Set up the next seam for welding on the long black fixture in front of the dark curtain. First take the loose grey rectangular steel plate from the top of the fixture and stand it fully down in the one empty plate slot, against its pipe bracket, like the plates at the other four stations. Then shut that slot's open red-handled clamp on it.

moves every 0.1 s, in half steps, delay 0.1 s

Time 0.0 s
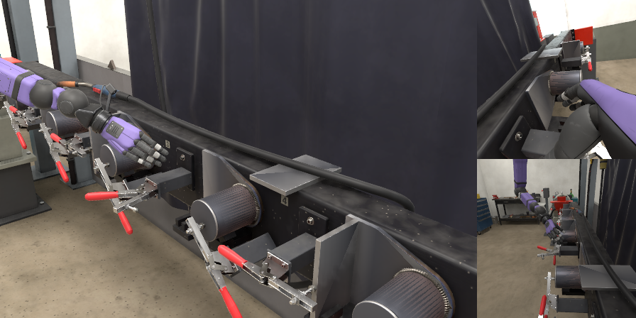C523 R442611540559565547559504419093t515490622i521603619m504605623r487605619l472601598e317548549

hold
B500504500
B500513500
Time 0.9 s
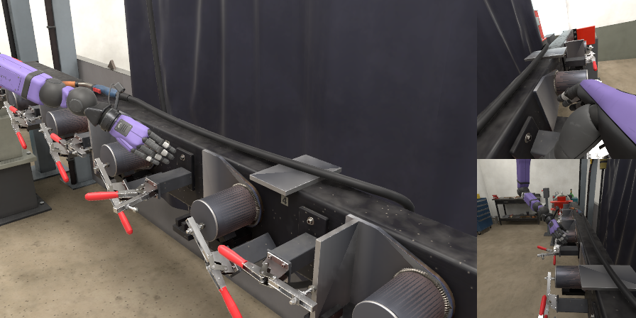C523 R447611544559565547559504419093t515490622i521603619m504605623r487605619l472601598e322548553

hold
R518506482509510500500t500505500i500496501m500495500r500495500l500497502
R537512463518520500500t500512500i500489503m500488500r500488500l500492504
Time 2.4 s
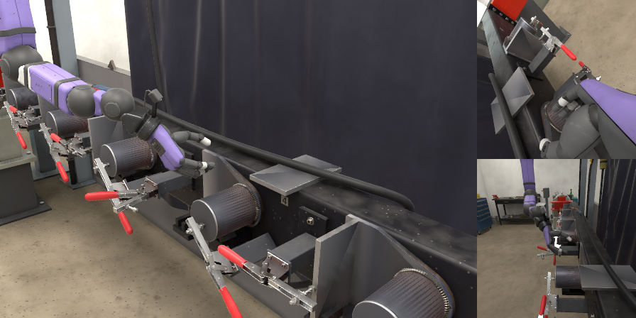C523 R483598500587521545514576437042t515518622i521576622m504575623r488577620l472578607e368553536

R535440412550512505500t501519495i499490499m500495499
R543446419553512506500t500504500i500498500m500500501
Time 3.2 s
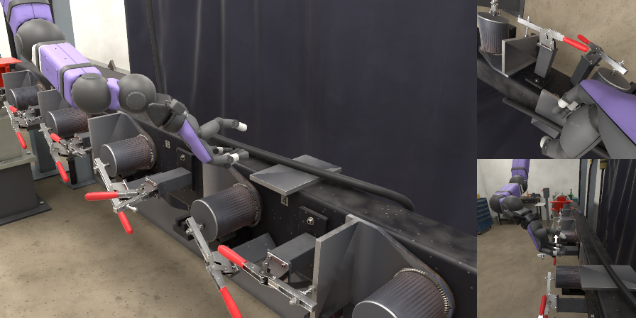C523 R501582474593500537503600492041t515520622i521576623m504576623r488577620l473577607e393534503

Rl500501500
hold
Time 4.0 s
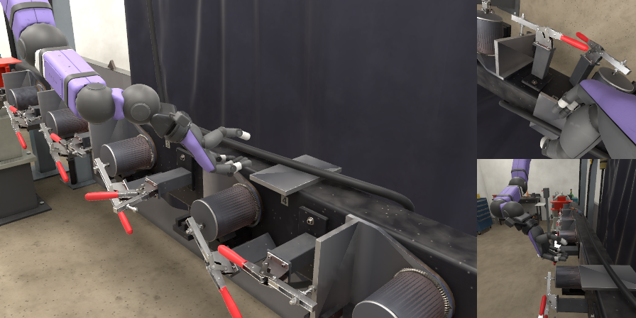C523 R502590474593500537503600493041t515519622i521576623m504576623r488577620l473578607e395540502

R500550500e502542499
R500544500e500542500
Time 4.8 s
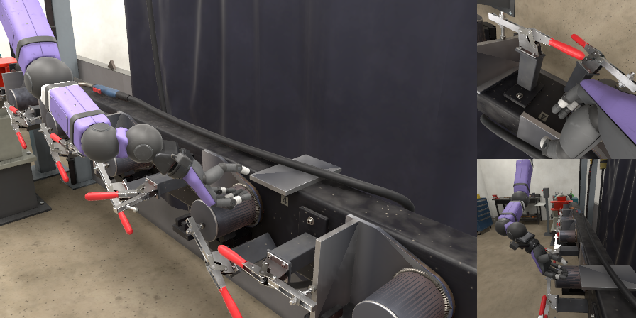C523 R502608474593500537503600493041t515519622i521576623m504576623r488577620l473578607e395558502

hold
hold
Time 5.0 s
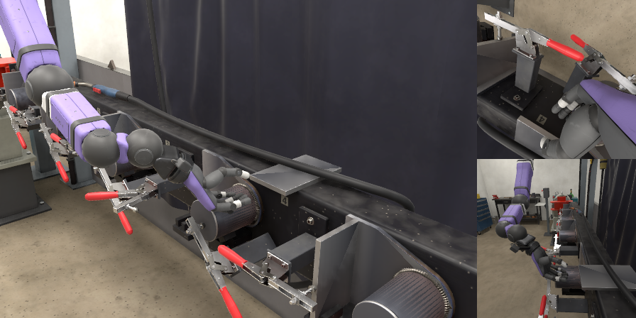C523 R502609474593500536503600493041t515519622i521576623m504576623r488577620l473578607e395560502

hold
hold
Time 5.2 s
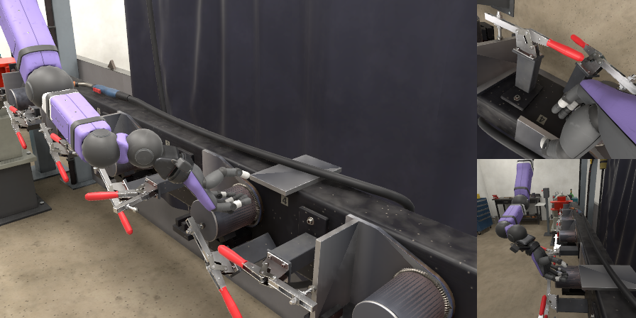C523 R502609474593500537503600493041t515519622i521576623m504576623r488577620l473578607e395560502

hold
R513502507
R525504514
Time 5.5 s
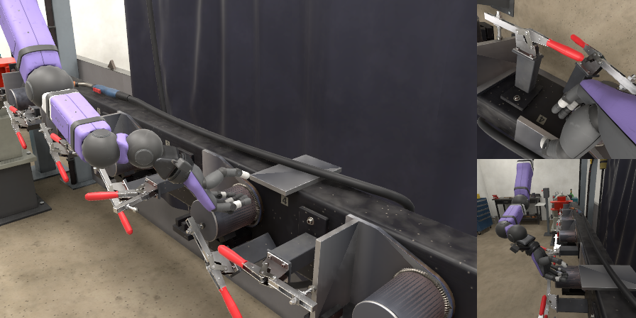C523 R502609474593500537503600493041t515519622i521576623m504576623r488577620l473578607e395560502

R541504522
R544504524
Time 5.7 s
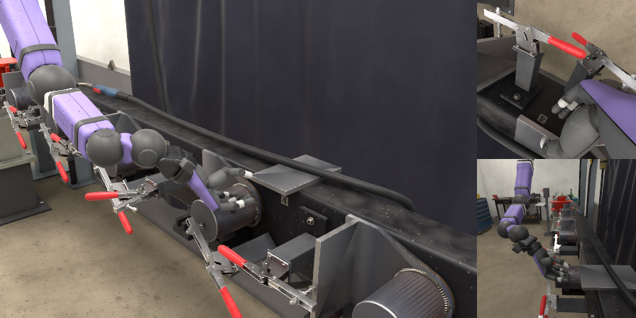C523 R505609476593500537503600493041t515519622i521576623m504576623r488577620l473578607e396559503

R550506526
R547508525
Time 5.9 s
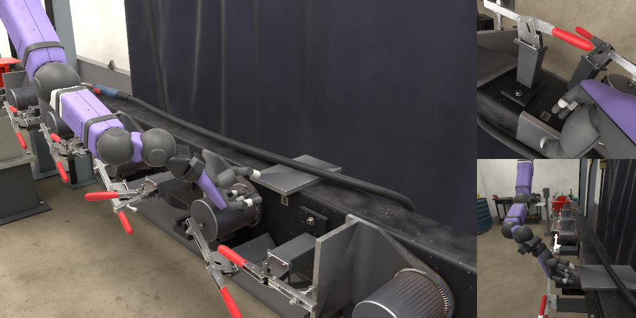C523 R511610479593500537503600493041t515519622i521576623m504576623r488577620l473578607e401557503

R538504521
R524502515
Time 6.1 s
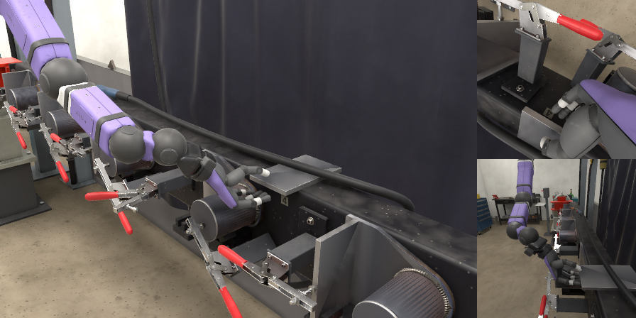C523 R516611482593500537503600493041t515519622i521576623m504576623r488577620l473578607e405554504

R510502506
hold
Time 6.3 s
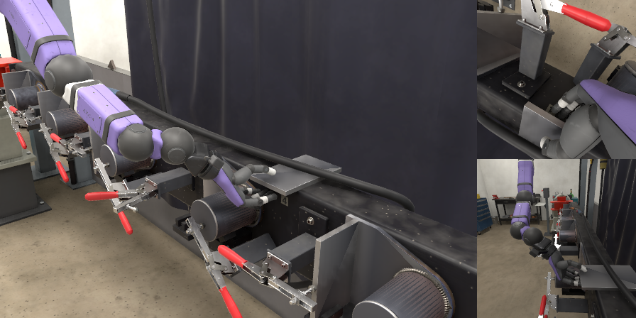C523 R517611483593500537503600493041t515519622i521576623m504576623r488577620l473578607e405554504

R500502500
hold
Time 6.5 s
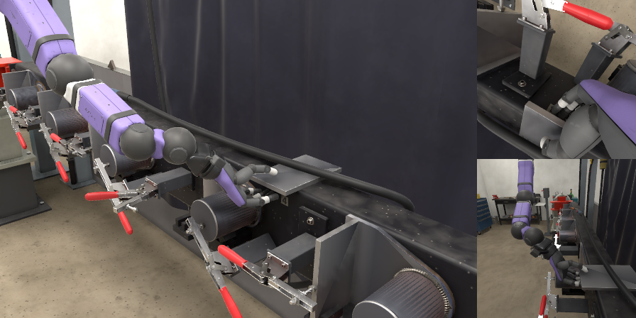C523 R518611483593500537503600493041t515519622i521576623m504576623r488577620l473578607e406554504

Rt500505500i500492500m500496500r500495500l500496501
Rt500506500i500491500m500495500r500494500l500495501
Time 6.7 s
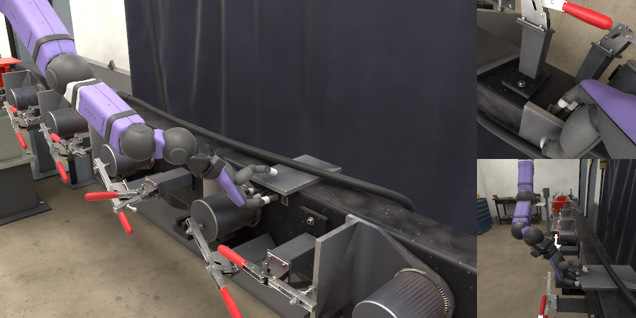C523 R518611483593500537503600493040t515520622i521575623m504575623r488576620l473578607e406554504

Ri500491500m500495500r500494500l500495501
Rt500505500i500491499m500495500r500494500l500495500
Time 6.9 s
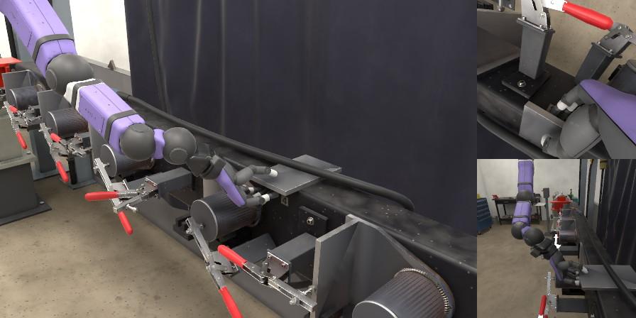C523 R518611483593500537502600493030t515525622i521568623m504571623r488571620l473574608e406554504

Rt500504500i500492499m500495500r500494500
Rt500505500i500493499m500495500r500494500l500497500
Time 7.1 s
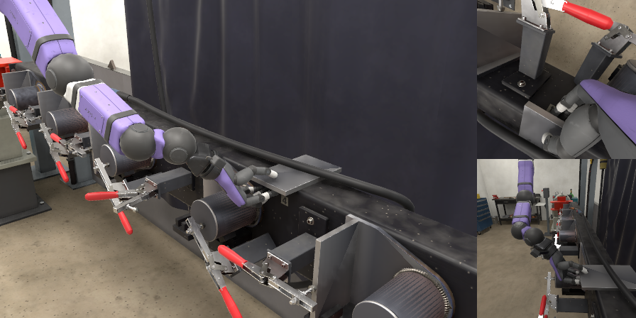C523 R518611483593500537502600493024t515527622i521563623m504568623r488568620l473571608e406554504

Rt500505500m500495500r500494500l500495500
Rt500505500i500497499m500495500r500494500l500494500
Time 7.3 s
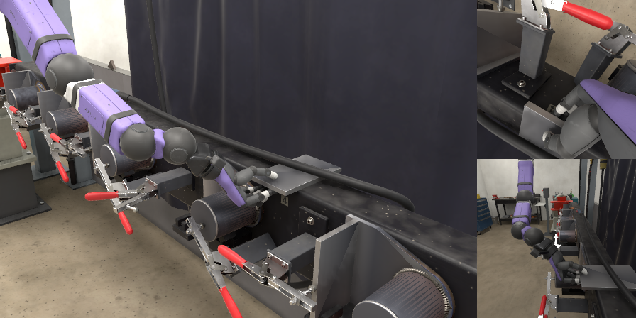C523 R518611483593500537502600493018t515530622i521560622m504565623r488564620l472569608e406554504

Rt500505500i501496499m500495500r500494500
Rt499505500m500495500r500494500l500495500
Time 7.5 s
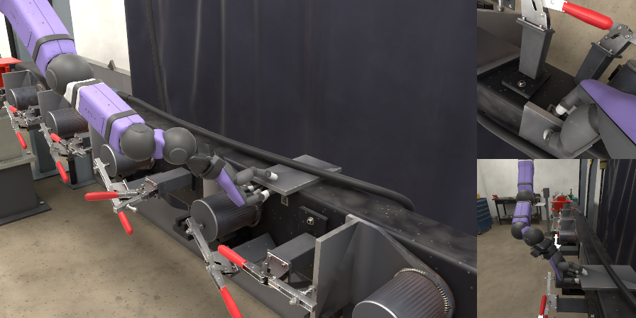C523 R518611483593500537502600493013t516532622i521559622m504562623r488560620l472565608e406554504

Rt499505500i500505501m500495500r500494500l500496500
Rt500500499m500495500r500494500l500495500
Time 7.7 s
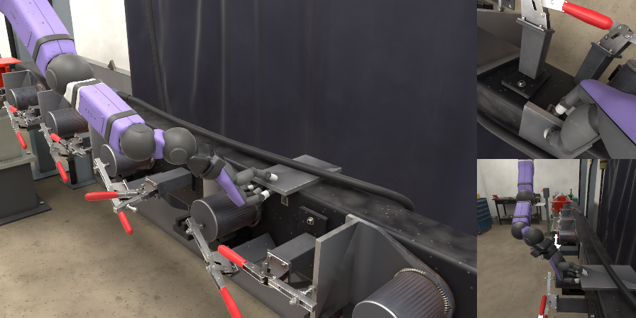C523 R518611483593500537502600493010t515534623i522559622m504559623r488557620l472562608e406554504

Rm500495500r500495499l500495500
Rt500504499m500499500r500500499
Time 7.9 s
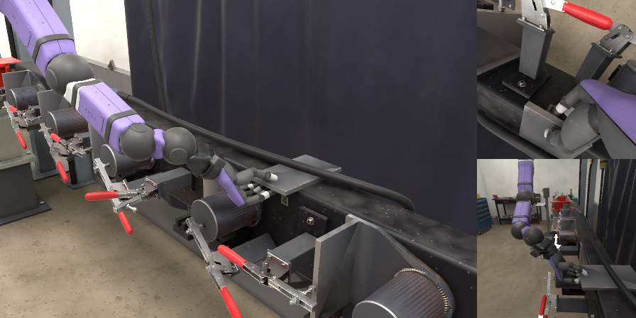C523 R518611483593500537502600493012t515533622i521563623m504557623r487555620l472559608e406554504

Rt502520493i500493498m500497498
Rt504533484i499484495m500493495
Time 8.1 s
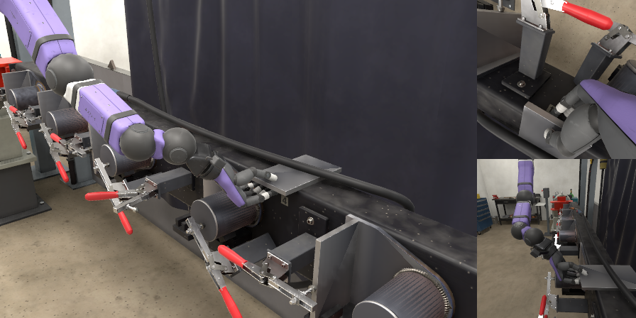C523 R518611483593500537503600493010t515535622i521562623m504557623r487556620l472557608e406554504

Rt506540476i499479493m501488494r501495498
Rt506537478i499482494m501487494r501492497
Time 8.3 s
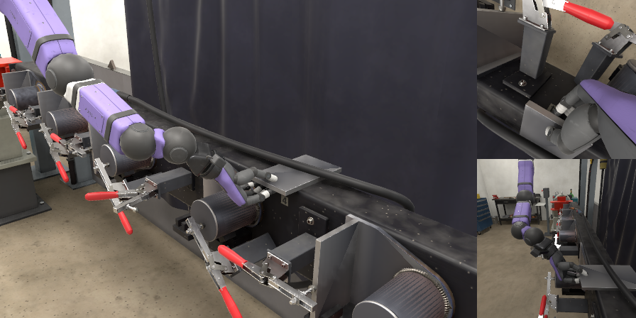C523 R518611483593500537503600493006t515537621i520559622m504558623r487557620l472557608e406554504

Rm501487494
R497502499
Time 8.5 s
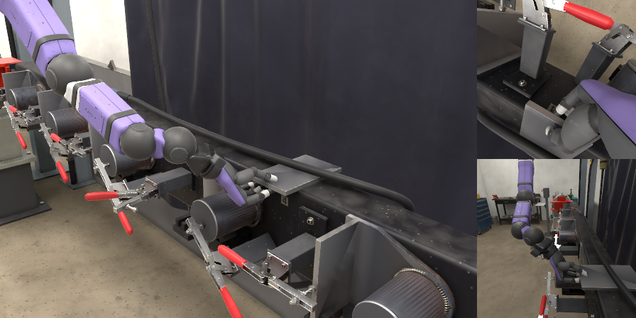C523 R518611483593500537503600493006t515537622i520559622m504557623r487556620l472557608e406554504

R489502492
R481502485
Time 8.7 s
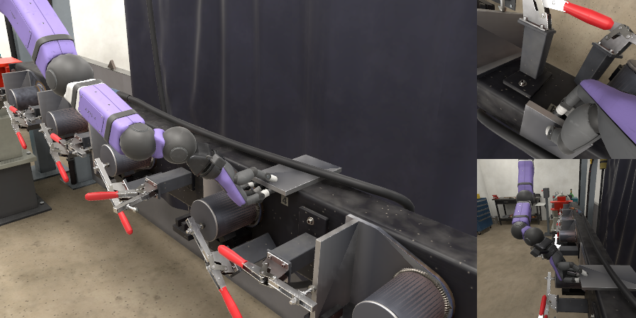C523 R518611483593500537503600493006t515537622i520559622m504558623r487556620l472557608e406554504

R468504474
R461504464
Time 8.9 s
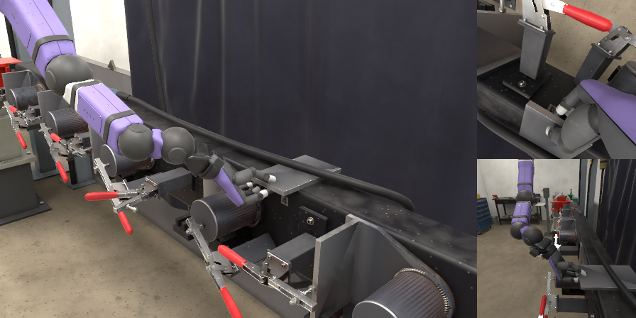C523 R517611482593500537503600493006t515537622i519559622m504558623r487556620l472557608e405554504

R465504467
R472504476
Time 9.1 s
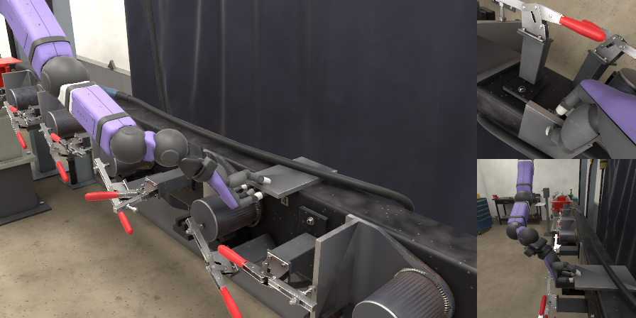C523 R513611479593500537503600493006t515537622i519559622m504558623r487556620l472557608e403555503

R482502487
hold
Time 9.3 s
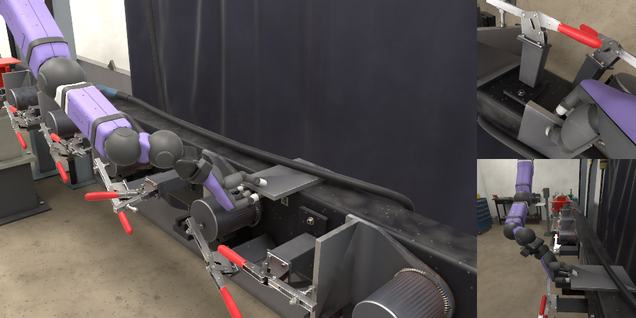C523 R512611477593500537503600493006t515537622i519559622m504558623r487556620l472557608e402555502

hold
hold
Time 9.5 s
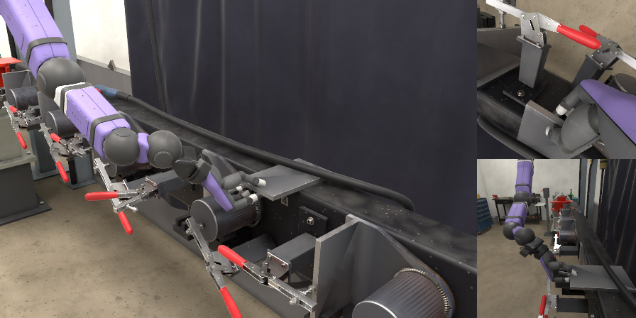C523 R511611477593500537503600493006t515537622i519559622m504558623r487556620l472557608e401555502

Rt504529485i500487495m501490495r501494498
Rt501510496i500495499m500496498r500498499
Rt500499500i500501500m500501500r500501500l500501500
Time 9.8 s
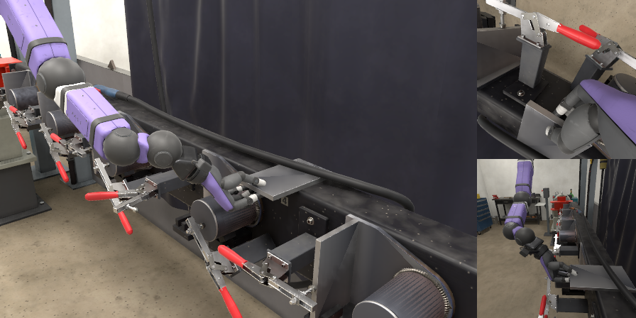C523 R511611477593500537503600493007t515537622i519559622m504558623r487557620l472557608e401555502

Rt500498500i500502501m500502500r500502500l500502500
R495502494t500498499i500503500m500504500r500504500l500505500
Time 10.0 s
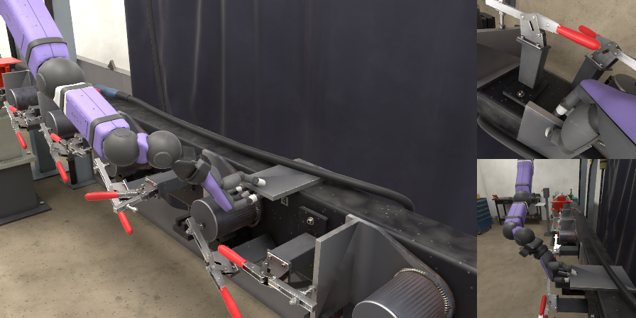C523 R511611477593500537503600493009t514535622i519560622m503559623r487557620l472558608e401555502

Rt500497499i500504500m500505500r500505500
Rt501494500i501506501m500506500r500508500l500507500
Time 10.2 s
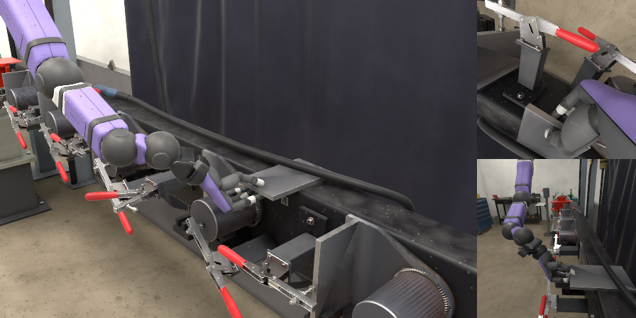C523 R510611476593500536503600493013t514533622i519561622m503561623r487559620l472560608e401555501

Ri501503500
Rt501497500l500505500
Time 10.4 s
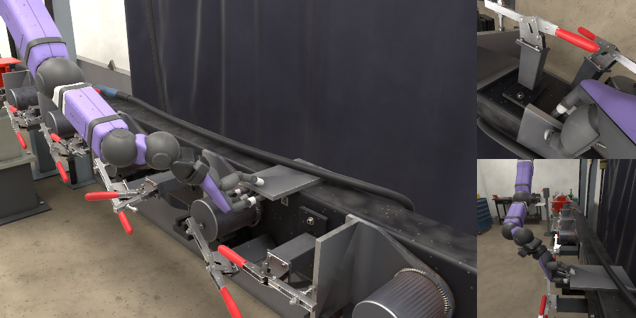C523 R510611476593500537502600493019t515530622i520565623m503564623r487564620l472564608e401555501

Rt500501500i501500500
R503500501t500501500
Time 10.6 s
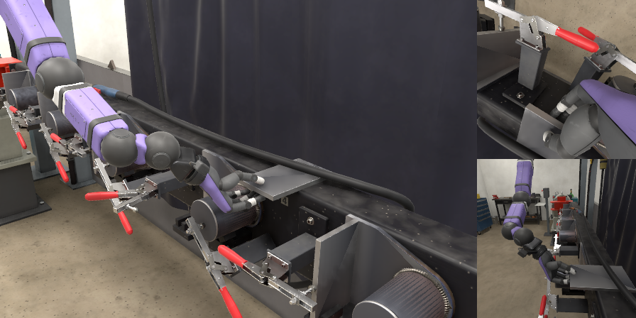C523 R510611476593500537503600493022t515529622i520565623m503566623r487566620l472567608e401555501

R508500507500502500500
R517500516500504500500
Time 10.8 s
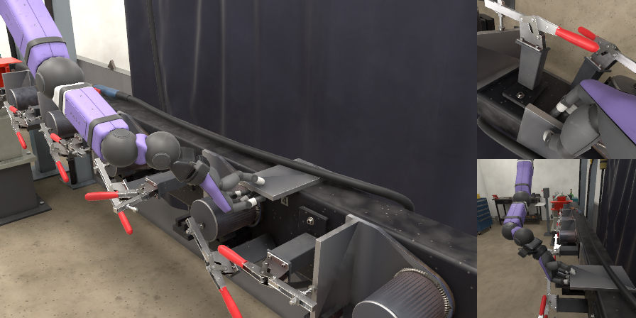C523 R511611476593500536503600493021t515529622i521566623m503566623r487566620l472568608e402555502

R525500526502504499500
R532498526500504500500
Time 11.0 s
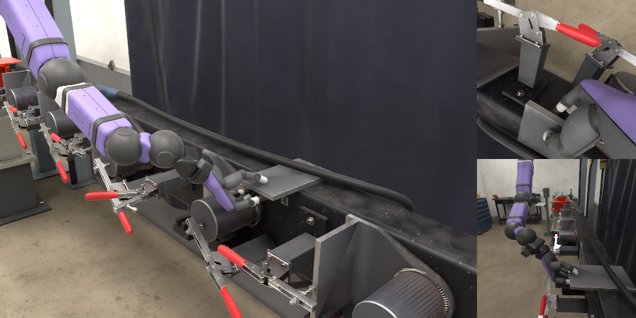C523 R513611478594500535502600493021t515529622i521565623m503566623r487566620l472568608e402556503

R527500522500504500500
R517502516
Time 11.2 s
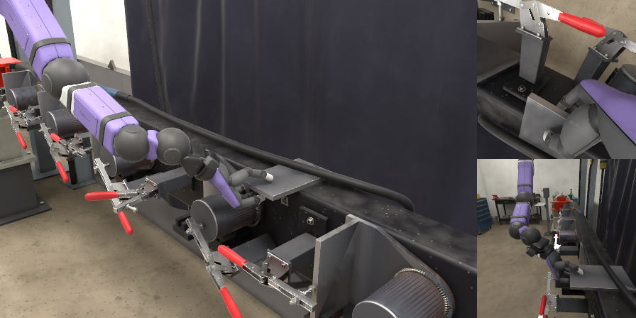C523 R517611482594500533502600493021t515529622i521565623m503566623r487566620l472568608e404556505

R506502508
hold
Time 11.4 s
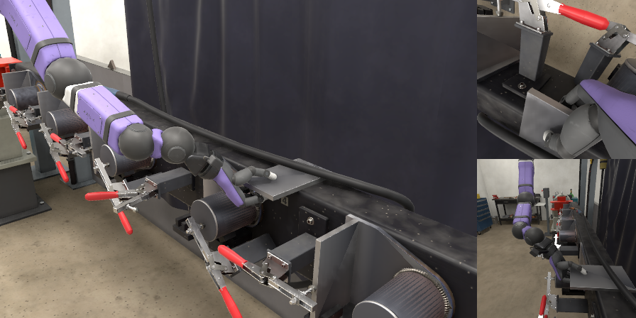C523 R518611482594500533502600493021t515529622i521565623m503566623r487566620l472568608e404556506

R500500500
hold
Rt500504500i500495499m501495500r501494500
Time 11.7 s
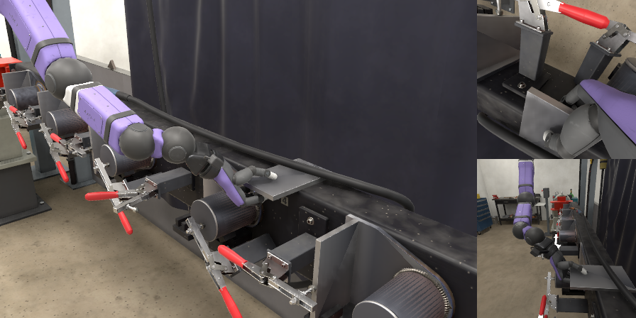C523 R518611483594500533502600493021t515529622i521565623m503566623r487566620l472568608e404556506

Rt500505500i500494499m501494500
Rt500505500m500494500r500493500
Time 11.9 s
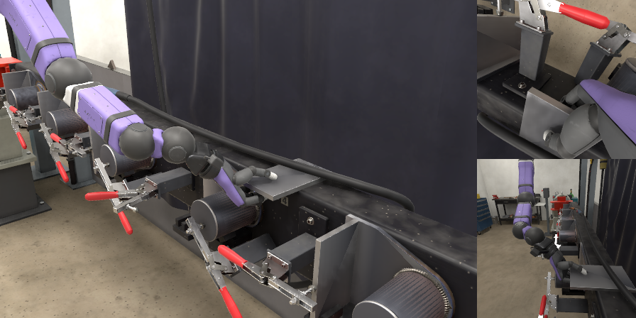C523 R518611482594500533502600493015t515532622i521562622m504562623r488562620l472568608e404556506

Rt500504500i500498500m500494500r500493499
Rt500504500i500499500m500494500r500494500
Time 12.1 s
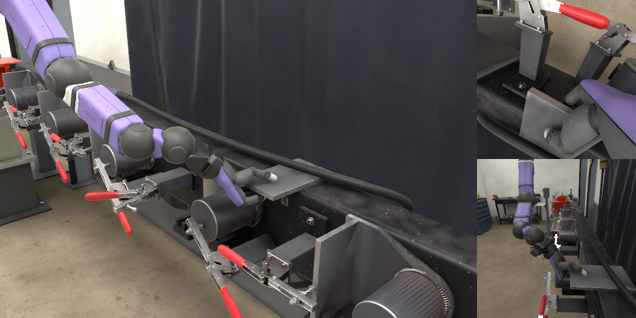C523 R518611482594500533502600493011t515533622i521560622m504560623r487560620l472568608e404556506

Rt500499500m500494500r500494500
Ri500496499m500499499r500499500l500504500
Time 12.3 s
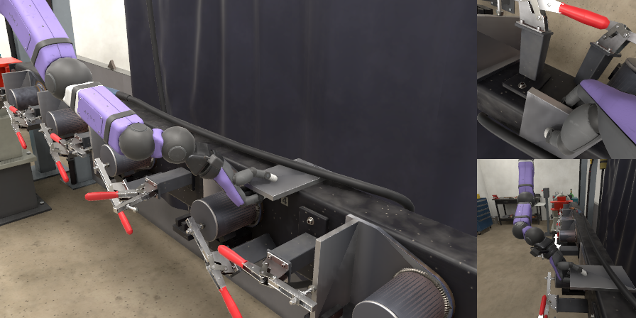C523 R518611482594500533502600493010t515534623i521560622m504557624r487556620l472568608e404556506

Ri500496499r500500499
Ri500496499l500504500
